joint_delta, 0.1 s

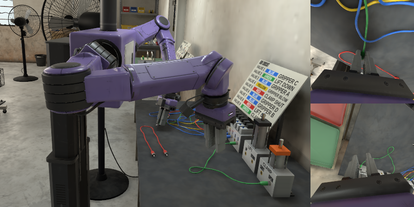R joints 144 91 41 122 -54 -100 18, 427 -360 213, 14 14 -98, -70 72 0, 23. L joints 132 59 9 139 -75 -48 -66, 255 229 38, -21 -20 -96, 70 -71 0, 12. Torso joints 826. Base. Camera 305 -1079 541, -6 95 -30, 100 8 5

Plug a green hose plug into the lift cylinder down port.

R500500500500499501499500 L475474532507471540617488 B500500500
